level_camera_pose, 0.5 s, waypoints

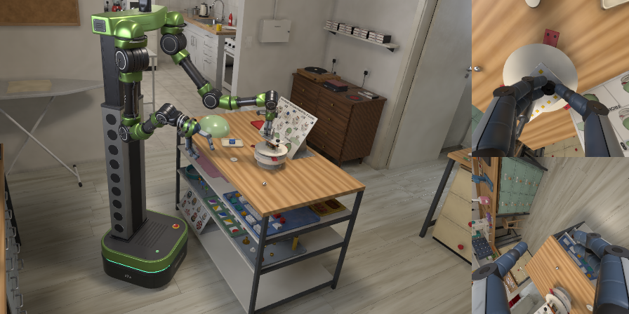R -76 766 1480, 56 78 -29, -75 62 22, 72, tips 0 -45 145, 12 44 147, -12 44 147. L 269 907 2058, -2 100 -8, 24 8 97, 13, tips 0 15 144, 12 -13 145, -12 -16 146. Base. Camera 1093, 4 47 88, 100 -9 0
R481691620556578471425562522072t500500500i500500500m500500500 L567727765498600492524508597013t500500500i500500500m500500500 B500500500

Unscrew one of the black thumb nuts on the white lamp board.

R481691620556578471425562522073 L568727764498600493522507597000t500492497i500504499m500508498
